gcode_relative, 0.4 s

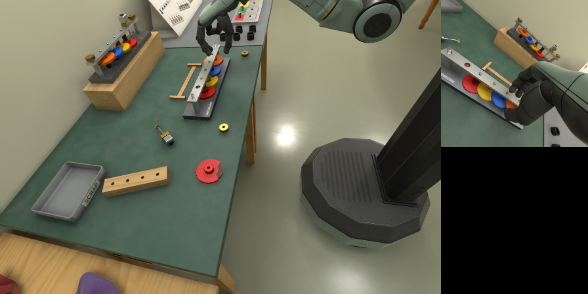R 654 -17 937, 2 -1 -100, 100 -1 2, 38, tips 19 27 148, 31 85 150, 8 85 150, -13 49 79. Base. Camera 448 664 1310, 24 -58 -78, -97 -20 -15

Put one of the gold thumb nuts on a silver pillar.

G91 G1 X-28.3 Y-40.9 Z-1.1 A0.1 B0.5 C0.1 S36.0
M100 (thumb) 0.1 0.7 0.0
M100 (index) 0.0 -1.1 0.0
